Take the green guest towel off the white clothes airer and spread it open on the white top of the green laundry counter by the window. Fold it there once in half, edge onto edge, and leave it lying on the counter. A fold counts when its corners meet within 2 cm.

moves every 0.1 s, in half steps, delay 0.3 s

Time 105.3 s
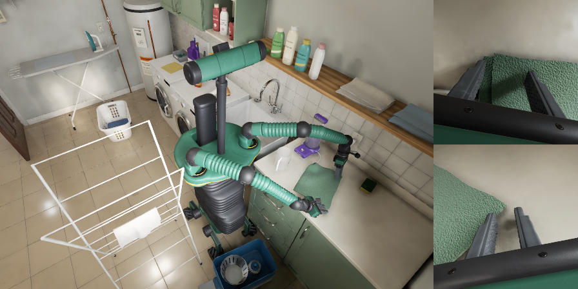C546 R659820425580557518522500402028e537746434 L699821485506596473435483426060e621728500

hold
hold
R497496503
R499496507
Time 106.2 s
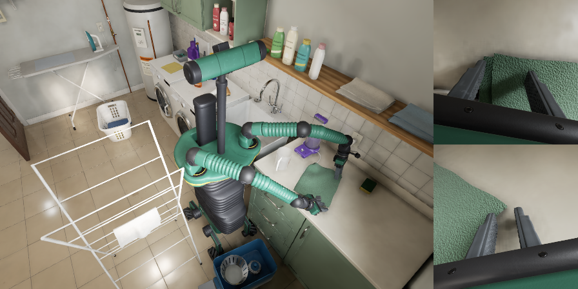C546 R660820428580557518522500402028e537747434 L699821485506596473435483426060e621728500

R477490472503498491500
R467486477507494481500
R460478478508492471500
R457468479509492464500
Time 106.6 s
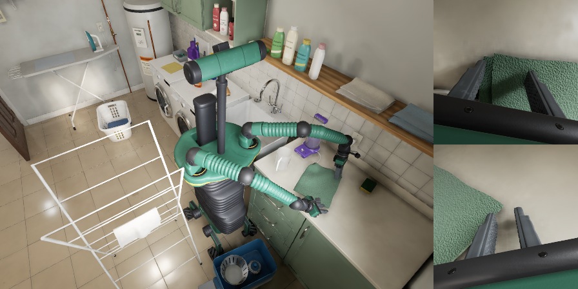C546 R658819424581556518522500402028e536746431 L699821485506596473435483426060e621728500

R458464483509492464500
R473474488506494476500e456546459
R489486497
hold
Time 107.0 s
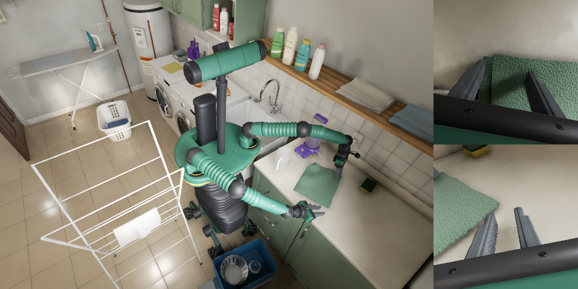C546 R651815419589538525527500404028e524750415 L699821485506596473435483426061e621728500

hold
L497498500
hold
R496498502500500500532 L497496500
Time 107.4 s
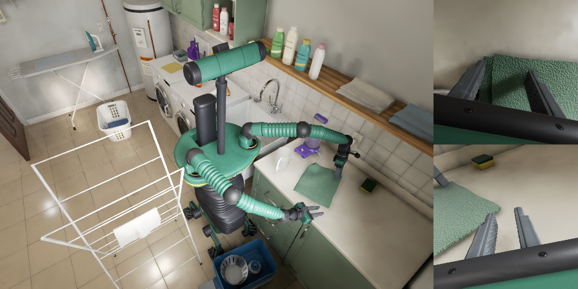C546 R649813418591531527529500404028e517755410 L699821485506596473435483426060e621729501

R492492500500502503500 L496482499
R486486500499502507500 L494466497
R482480499497504511500 L488450492501500496500
R477480501496504513500 L483442486505498494500
R476478502495504514500 L478434479507496493500e465452464
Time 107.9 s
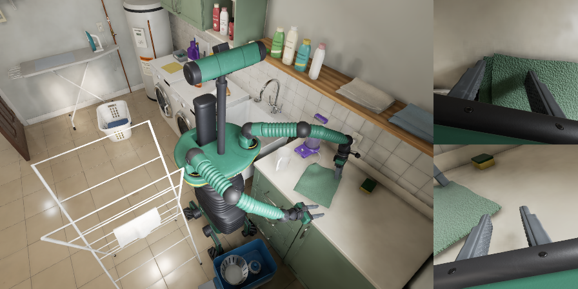C546 R648813418591532527528500404050e517754409 L699820485506596473435483426061e621728500

R475478501496504516500 L474430475508496491500e458450460
R476478499496506516500 L471430473508496491500
R476478499496506516500 L471430473511496491500
R476478502496504516500 L471430473511496491500
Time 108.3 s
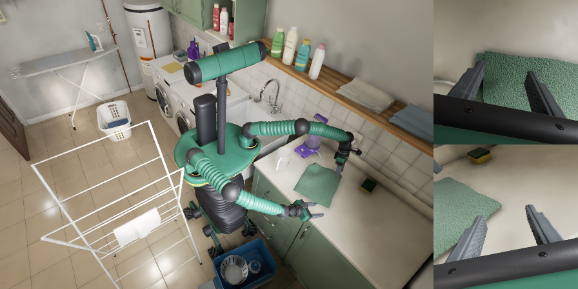C546 R645809418588540523526500403060e515744408 L697809482510596476436487425061e615719496

R477480501496504516500 L472434474510496493500
R483486500496504510500 L481458485
L491482495
hold
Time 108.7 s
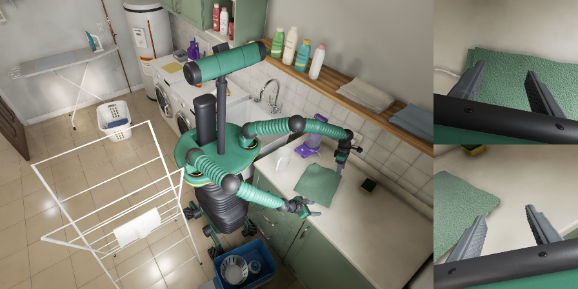C546 R640806418584550519522500402060e515731411 L691795476517597482437497422061e604707489

hold
R499496501
hold
hold
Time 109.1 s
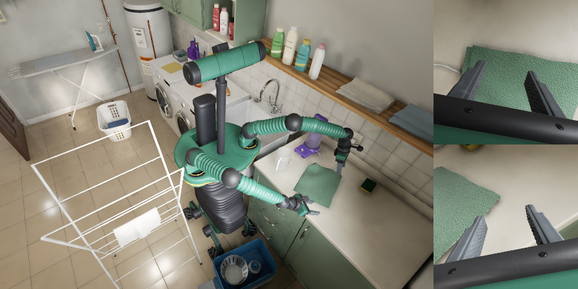C546 R639804418582554517520500402060e516725414 L689790474519597485438500421061e600704488

L497496500501500499500
hold
hold
hold
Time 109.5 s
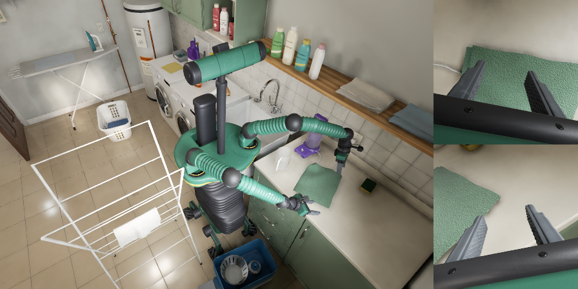C546 R639804418582554517520500402060e516725415 L689790474519597485438499421061e600704488

hold
hold
hold
hold
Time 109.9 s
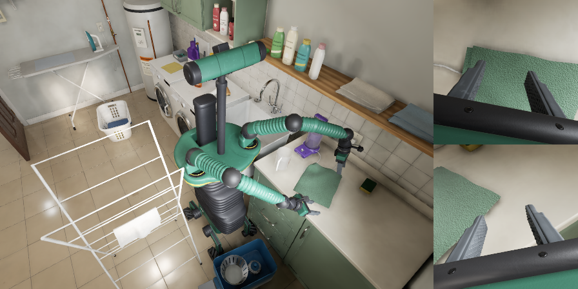C546 R639804418582554517520500402060e516725415 L689790474519597485438500421061e600704487

hold
hold
hold
hold
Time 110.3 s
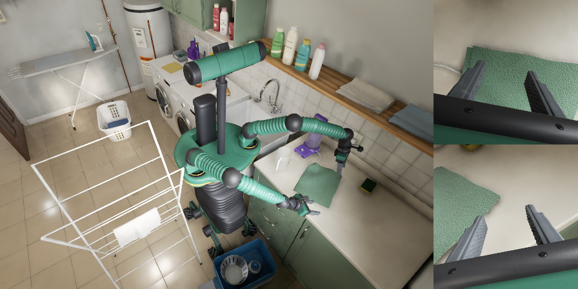C546 R639804418582554517520500402060e516725415 L689790474519597485438500421061e600704487

hold
hold
hold
hold
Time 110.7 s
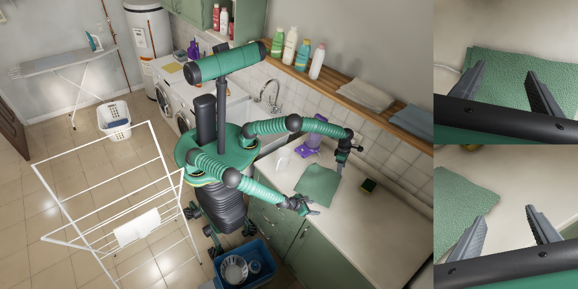C546 R639804418582554517520500402060e516725415 L689790474519597485438500421061e600704487

done
